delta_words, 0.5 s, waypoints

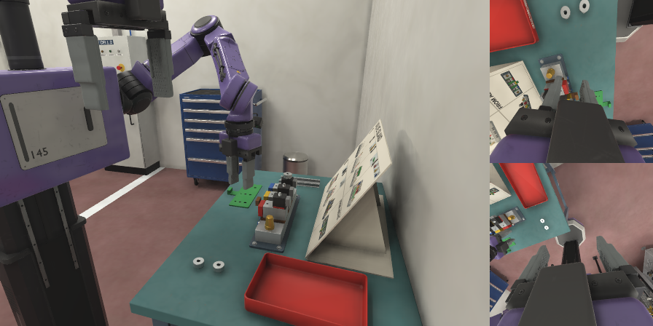R -138 43 369, 0 100 0, -47 0 -88, 94. L -16 298 670, 0 100 -1, -75 0 66, 38. Base. Camera 468, -1 35 94, 100 2 0

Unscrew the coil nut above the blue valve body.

R right 0 L right 70 up 3 away 81 cw 53 B500500500
